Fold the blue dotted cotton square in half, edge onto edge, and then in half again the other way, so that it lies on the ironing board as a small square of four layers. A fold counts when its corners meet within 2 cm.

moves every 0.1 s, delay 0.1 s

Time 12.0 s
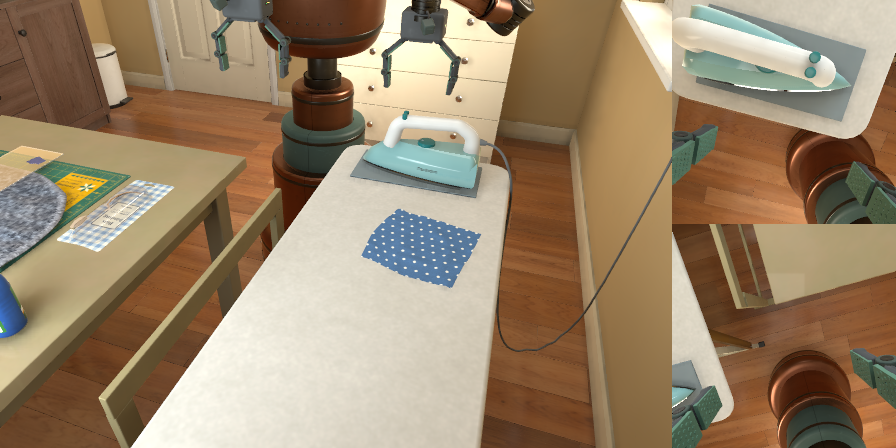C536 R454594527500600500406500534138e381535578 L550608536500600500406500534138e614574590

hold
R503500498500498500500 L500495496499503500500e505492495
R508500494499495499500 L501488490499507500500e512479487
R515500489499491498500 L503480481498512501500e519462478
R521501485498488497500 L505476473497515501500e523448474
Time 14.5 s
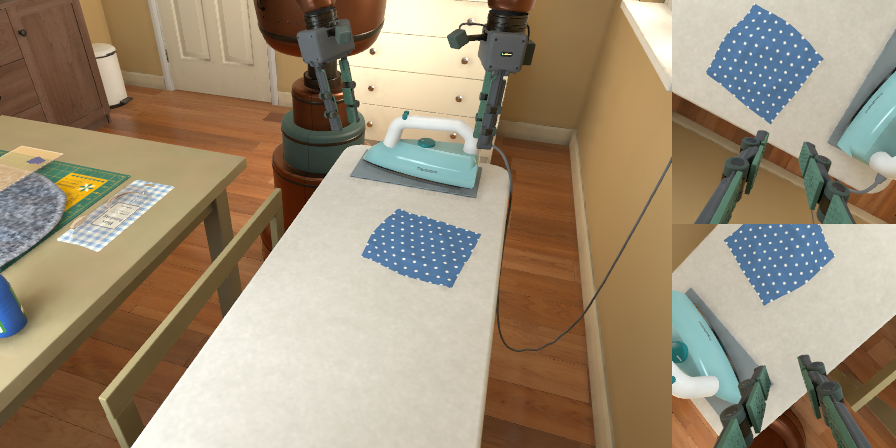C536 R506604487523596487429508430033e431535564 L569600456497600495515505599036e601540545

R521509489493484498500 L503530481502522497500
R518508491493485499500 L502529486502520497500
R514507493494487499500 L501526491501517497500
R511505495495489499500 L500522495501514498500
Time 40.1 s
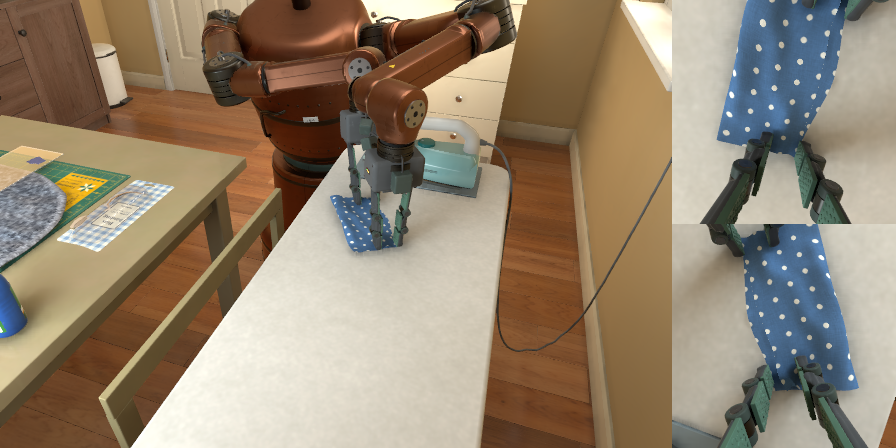C536 R517645478504598480403499476030e438600534 L525645439499600500597501524030e578564511

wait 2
R499490501500499499500 L501492501501499500500
R499481501501496499500 L502483501501496500500
R497474501502487499500 L501476502500488502500
R496475502503478500500 L500475505500478504500
R493477502503469500500 L500477509500470506500e513491513
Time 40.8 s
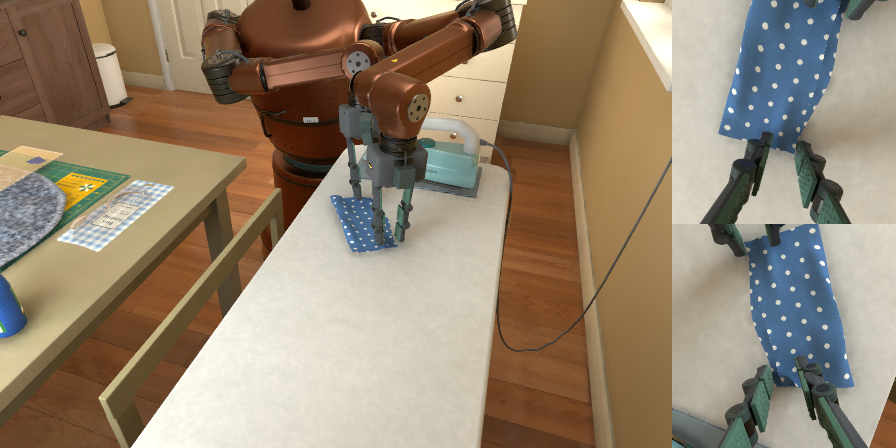C536 R517640478506598481404500471029e438598534 L526641439499600500596501528030e578563512

R490480502503464499505 L500479513501464507505
R486481502502462499500 L499481520501462508500
R483484501501461498508 L497483526502461508508
R481488501500460497500 L495488533503461509500
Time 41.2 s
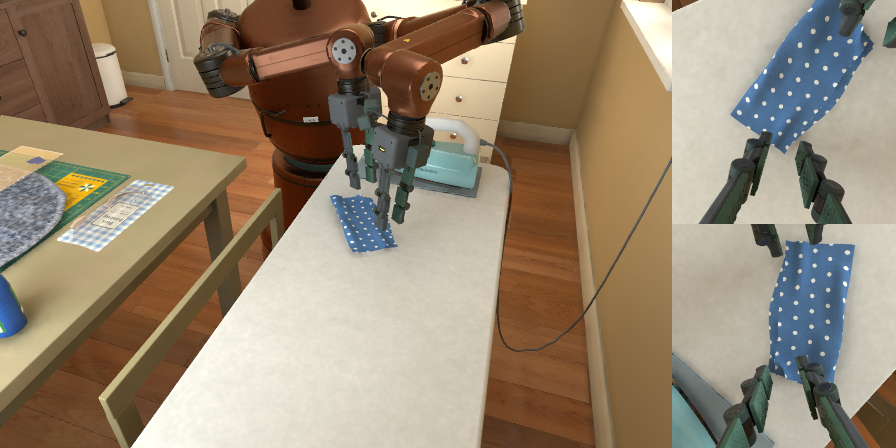C536 R514633478513598488422502437034e434594533 L526634443491600499578508562034e584560517

R479492500500460496504 L493491538504461509504
R478496499500460496500 L491495544506461510500
R478500499499461495503e478503498 L489498547507461510503
R480504497498461495500 L488504548508462510500
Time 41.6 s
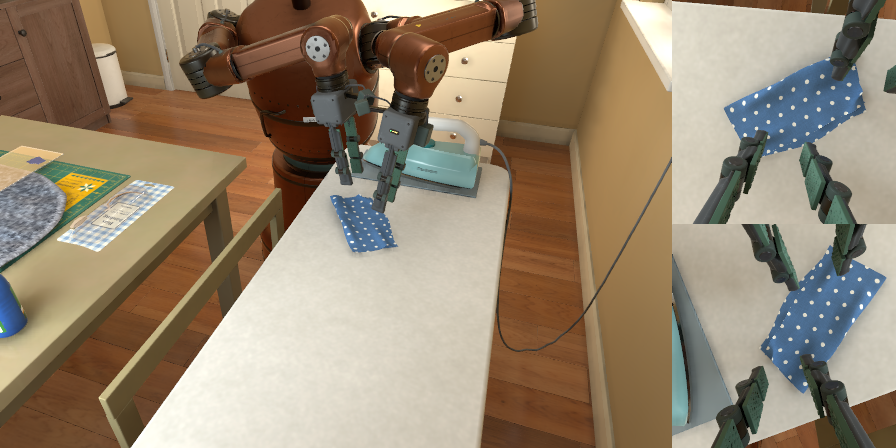C536 R506630478521598497464505407043e424595532 L524630457481598496536511593043e597562528

R482509497497462494500 L486508547508463510500
R486512497497465494500 L486511540508466509500
R491514497497470494500 L487514533508471508500
R497517498498480496500 L488517524506480506500
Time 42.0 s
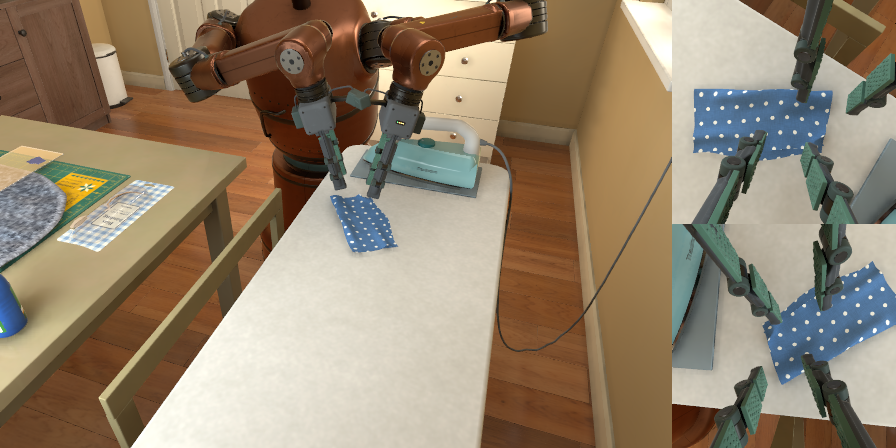C536 R501632477527596504502503400044e420597532 L520633471473596494498506600044e604565535

R501518497499489497500 L490518517
R502514499499496499500 L493514510
L496507505
hold
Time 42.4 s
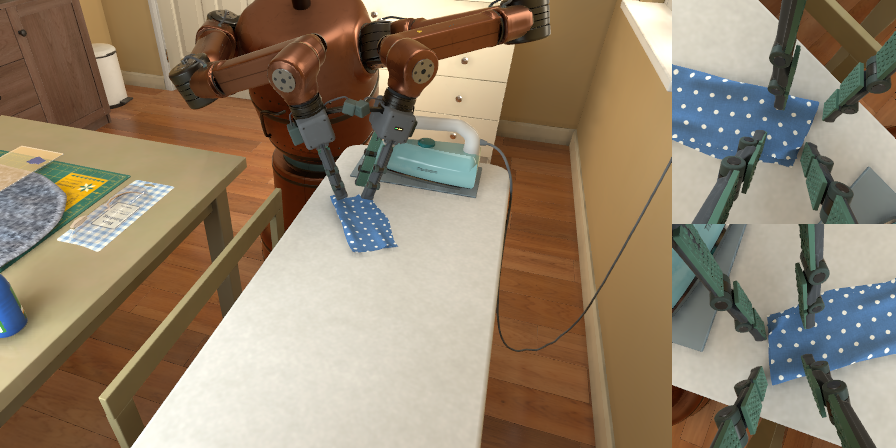C536 R501638476530595507521501402044e420601532 L517638477470595494480500598044e607567537

L499499501500500500500
hold
R500500500
R500504500 L500504500
R501510501500499500500 L500511501500499500500
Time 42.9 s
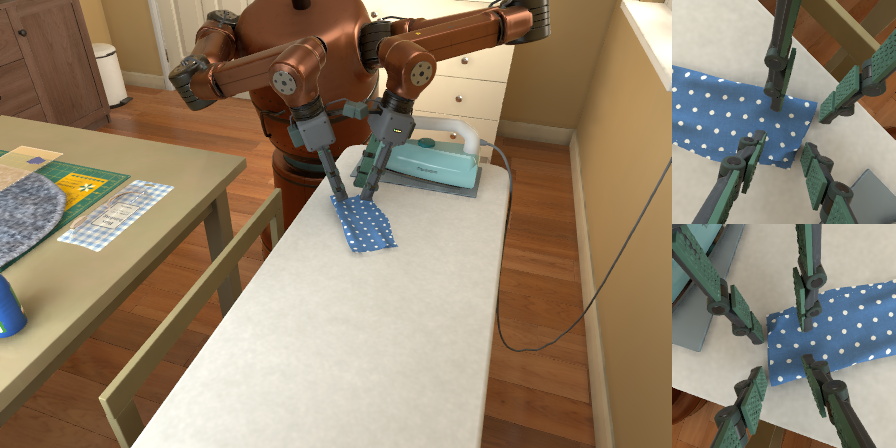C536 R501639476530595507521500402044e419602532 L516639478469595494480500598044e607567537

R501515502 L500517501
R501516502 L500518500500498500500
R500514502 L500514500
R500510502 L500511501
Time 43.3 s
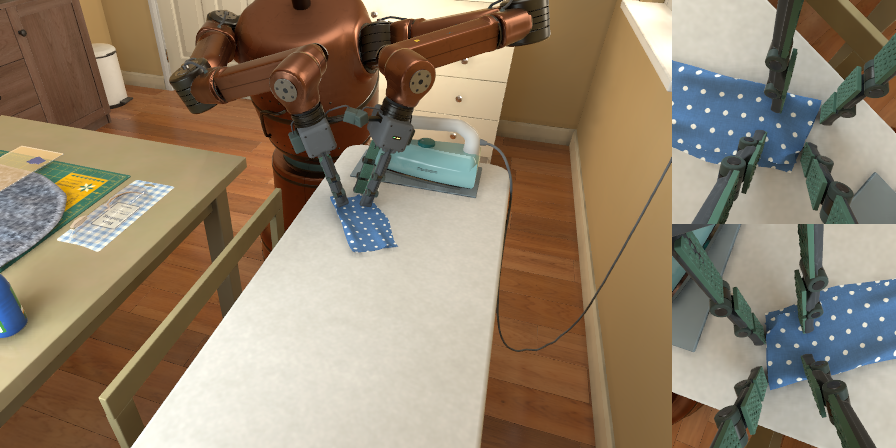C536 R501643477530595507522501402044e419604532 L516643477470595494479500598044e606568536

R500504501 L500509502
R500501500 L500508502
R500501500 L500506502
L500506502502500500497
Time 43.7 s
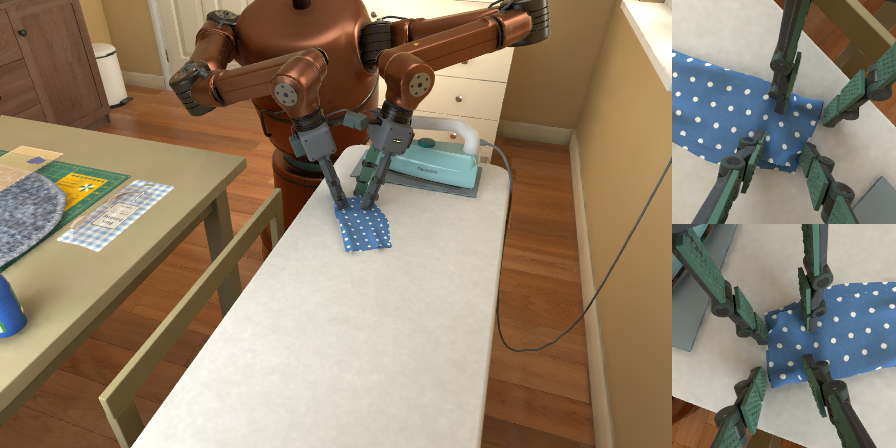C536 R501644477530595506521500402044e419605533 L516645477470595492478501598045e607568536

L500506502502500500496
L500506502502500500508
hold
hold
L500506503502500500490
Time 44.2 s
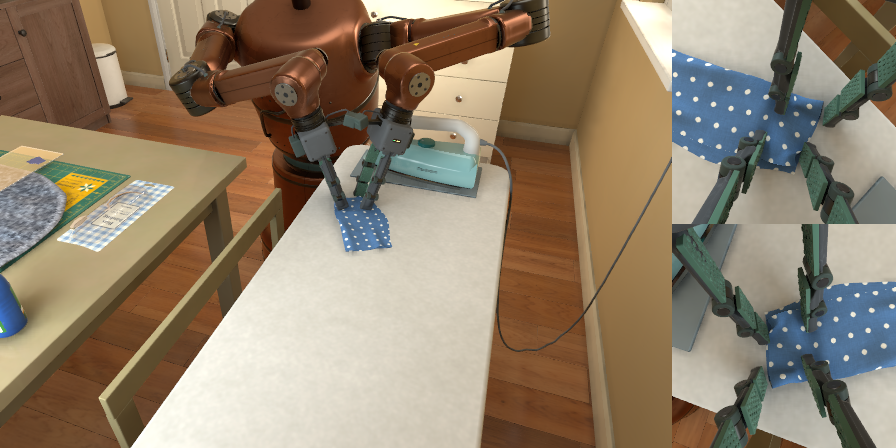C536 R501644477530595507521500402044e419605533 L516645477470595492478501597044e607568536

L500506503502500500490
L500506503502500500490
L500507503502500500505
hold
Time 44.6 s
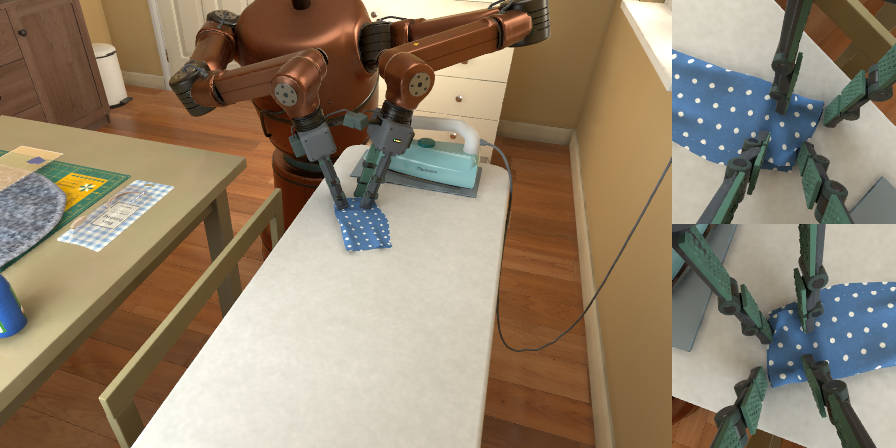C536 R501644477530595507521500402044e419605533 L516645477470595491478502597035e607568536

hold
L500506502
L500506502502500500497
R500502500 L500505502
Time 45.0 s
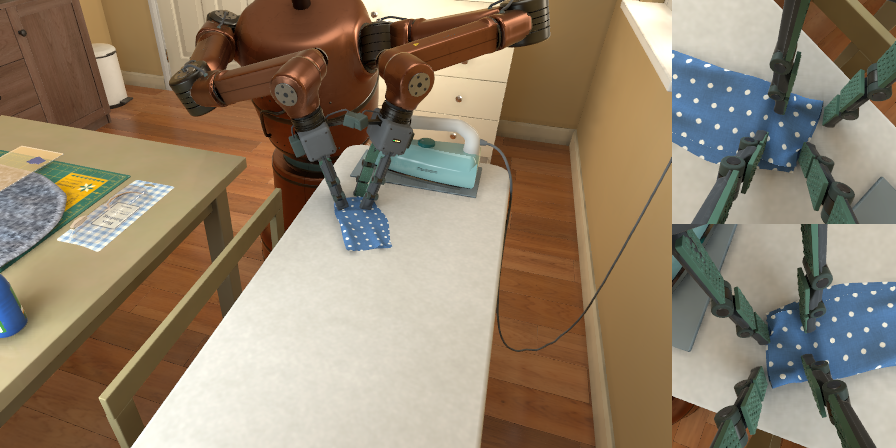C536 R501644477530595507521500402044e419605533 L516645477470595492478501597044e607568536

R500503500500499500489 L500505502502500500490
R501503498 L501505500502500500490
R501503495501500500478 L501505497502500500490
R502503494 L501505496502500500490
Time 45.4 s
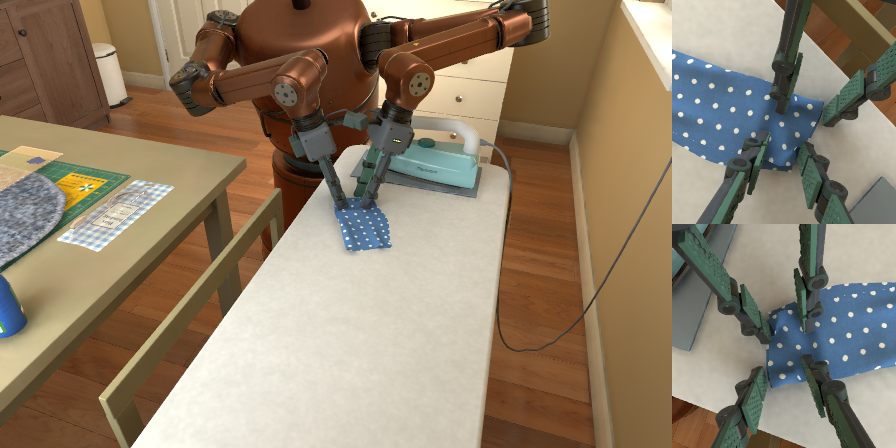C536 R501644477530595506522499402040e419606533 L516645477470595492478501597034e607568536

R502503494501500500490 L502505495502500500490
R502503494501500500490 L502505494502500500490
R502503493500500500490 L502504494502500500490
R502503492501500500490 L502504494501500500492
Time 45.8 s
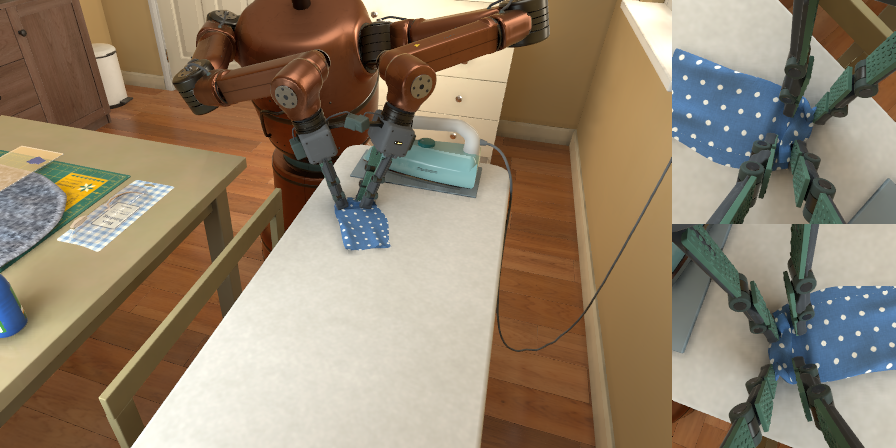C536 R502645475530595507522500402022e421604533 L517645475470595492478501597017e606568535

R502503492500500500492 L502504494501500500494
R501503494500500500494 L502504495500500500495
R501503496500500500495 L502504496501500500495
hold
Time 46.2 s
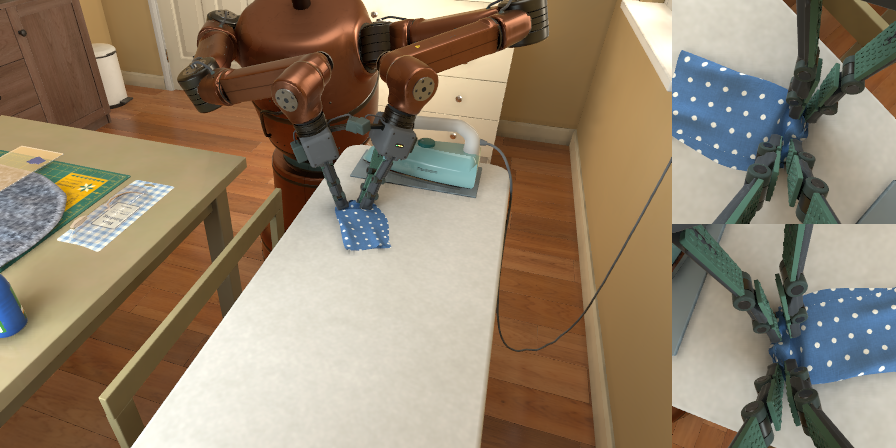C536 R502645472530595507522500402004e424603533 L517645473469595493478500598009e605568534

hold
R499503499 L501504499500500499500
hold
R499503499500500500490
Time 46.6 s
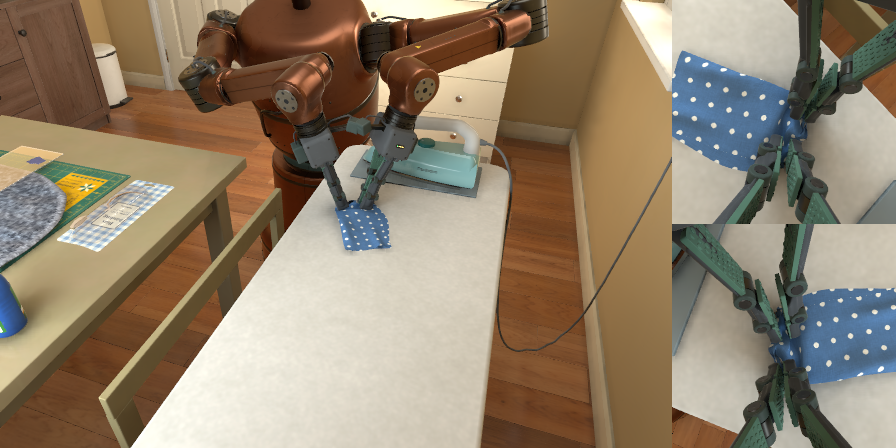C536 R503645472531595507522500403003e425603533 L517645472469595493478499598008e605568534

hold
hold
R498492502500504501500 L500493502500503500500
R497481506500507501500 L499482504500506499500
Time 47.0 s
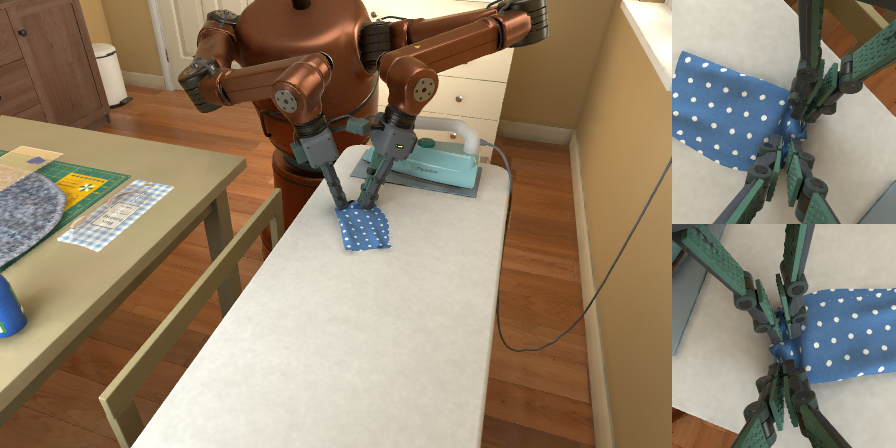C536 R503645472531595507523500403002e425603533 L517645472470595493478500598008e605568534

R496467511499511501500 L498469507500510499500
R496458517499515500500 L496459509500514500500
R496455523500520500500 L495455512500520500500
R497455527501525500500 L496455514500525500500
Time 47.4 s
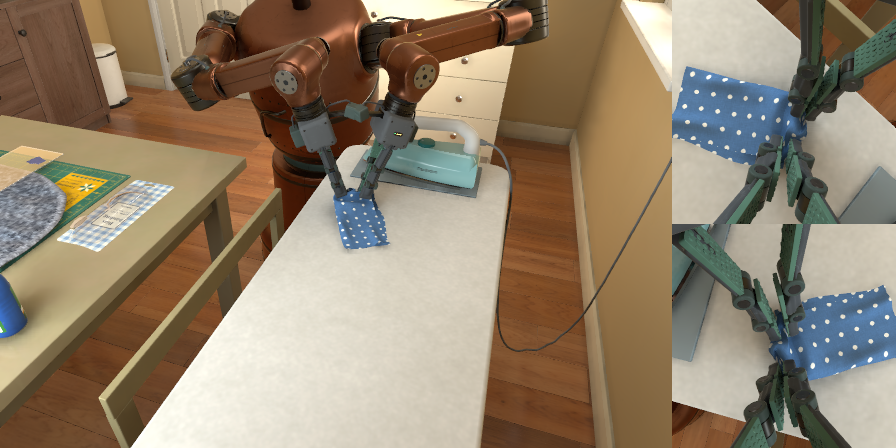C536 R502636475530595503512499401002e420601532 L517637474469595496487501599008e605567535

R499454529501527500500 L496454515500529500500
R502452529501528500500 L498452516501529500500
R504450525501526500500e493465501 L499450513501527499500
R504450518501523500500e496454503 L499449508501523499500e486484492
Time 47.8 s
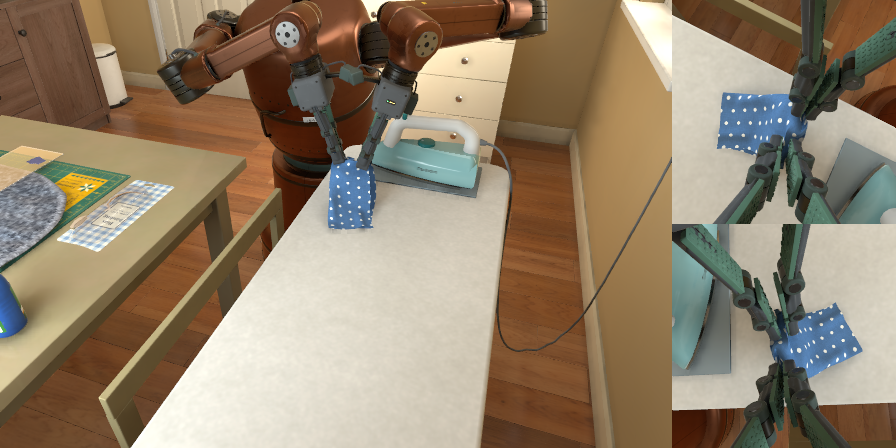C536 R502619485530595492477499403002e413594532 L515619479470595506522501598008e602563534

R501450507501519500500e500452504 L496450499500519500500
R496457496501516500500 L492456489500516500500
R489477480501511499500 L486477476500511500500
R483500466 L481500464
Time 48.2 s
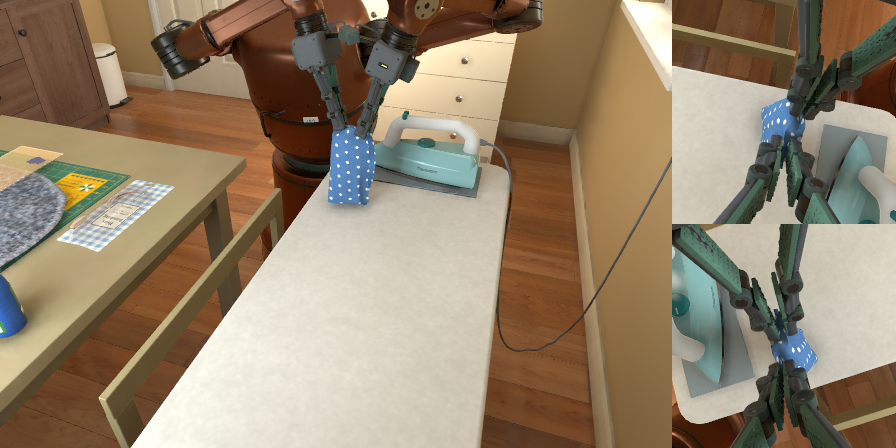C536 R502604488527595487458500409002e413582534 L515604480472595512541501591008e598559531

R478517458 L478518457
R477524455499500501500 L477524455e468497473
R478525456494500503500 L478526455494499502500e476499480
R478526456489500505500 L478527456489499505500
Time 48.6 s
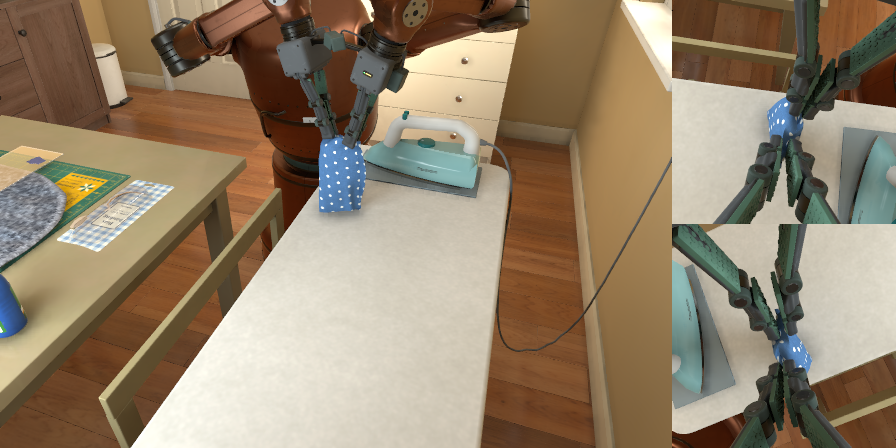C536 R496607475527595487454501411002e413583533 L508607467473595515546499589008e587556521

R479530459485500507500 L479531458485499507500
R480534461484500508500 L480535461484499508500
R480536462484500508500 L480536461484499508500
R480534461485500507500 L480534461484500508500
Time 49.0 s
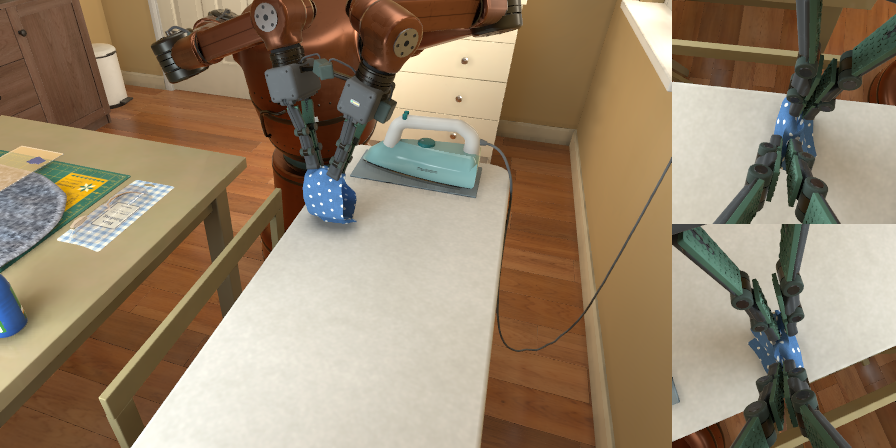C536 R487618460520594473455484412002e411589533 L500618451466594501545516588008e582560516

R478531459486500506500 L479531459485500507500e493510490
R478528458487500506500 L479529458486500507500
R478526458487500506500 L479526458487499506500
R480523461488500505500 L480524461489499506500
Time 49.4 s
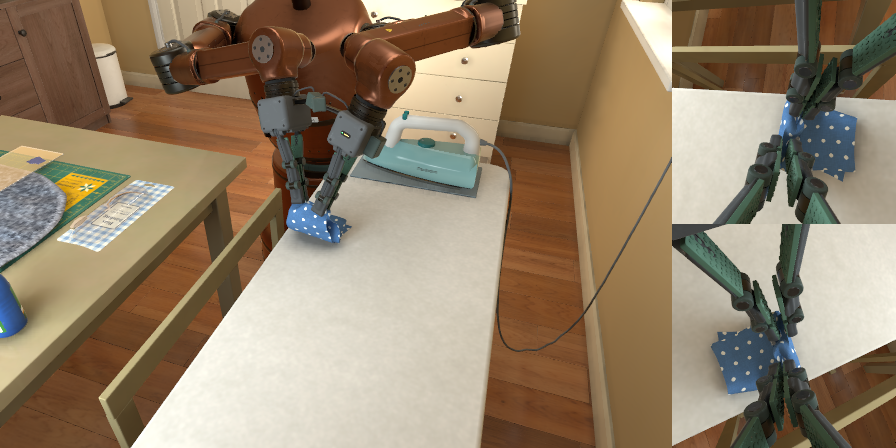C536 R480629446513590459456468416002e410595533 L492629437458590487544533584008e579564512

R482520465490500504500 L483521465491499505500
R485517471493500503500 L485517470493499504500
R490510481 L490511480
hold
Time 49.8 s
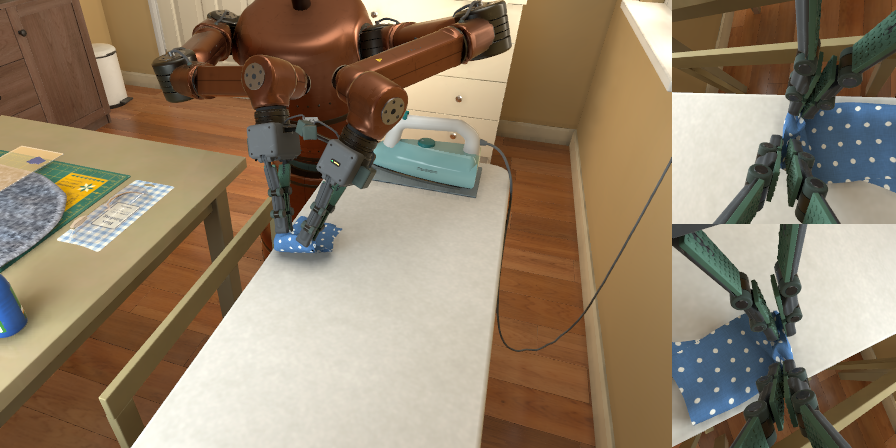C536 R474635435509586450458458419002e410598533 L487635426454586479542541581008e575567508

R498500497
L500498500499500500500
hold
R500500501
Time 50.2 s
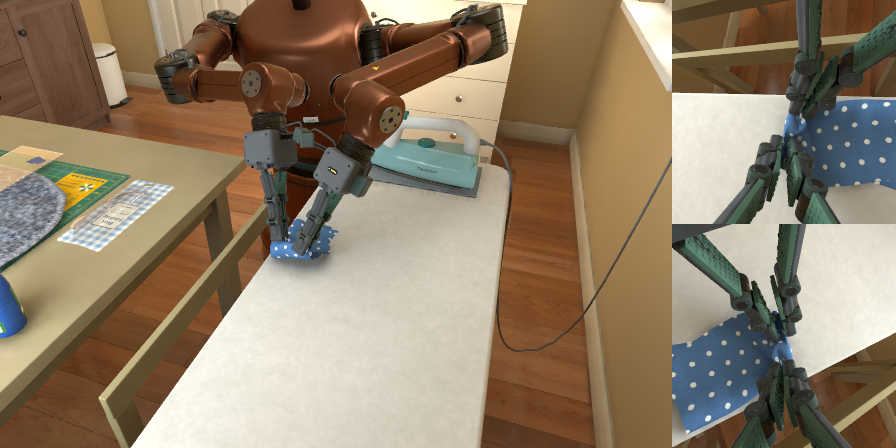C536 R473636432508586449459456420002e411598533 L486637424453585477541544580008e574568507

R502499500 L502499500
R506499498 L506499498
R511499495 L511499495e501498501
R515499493 L514500493
